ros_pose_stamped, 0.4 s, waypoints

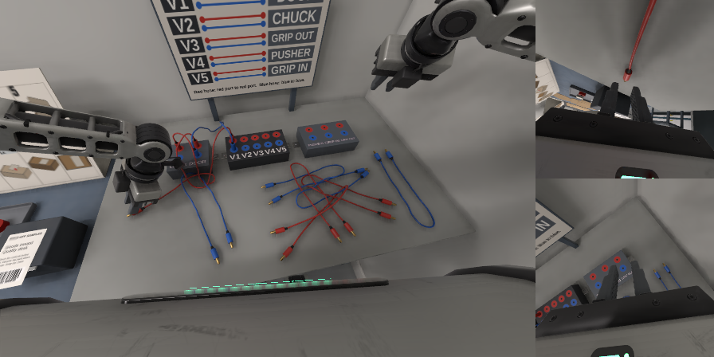R 510 -302 227, 55 -15 -82, -26 -97 0, 24. L 319 330 45, -25 59 -77, -86 -50 -10, 23. Base. Head -3 57. Camera 110 -4 464, 54 -3 -84, -6 -100 0
right_pose: {position: {x: 0.5096, y: -0.3024, z: 0.2274}, orientation: {x: 0.946, y: -0.126, z: 0.297, w: 0.040}}
right_gripper: {position: 0.0235}
left_pose: {position: {x: 0.3190, y: 0.3303, z: 0.0450}, orientation: {x: -0.823, y: 0.454, z: 0.269, w: 0.212}}
left_gripper: {position: 0.0227}
base: {forward: 0.0000, left: 0.0000, turn_left: 0.000}
head: {pan: -0.059, tilt: 1.001}

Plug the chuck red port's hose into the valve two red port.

right_pose: {position: {x: 0.5094, y: -0.3025, z: 0.2273}, orientation: {x: 0.946, y: -0.126, z: 0.297, w: 0.040}}
left_pose: {position: {x: 0.3201, y: 0.3312, z: 0.0199}, orientation: {x: -0.822, y: 0.452, z: 0.271, w: 0.213}}
base: {forward: -0.0001, left: 0.0000, turn_left: 0.000}
head: {pan: -0.057, tilt: 0.998}
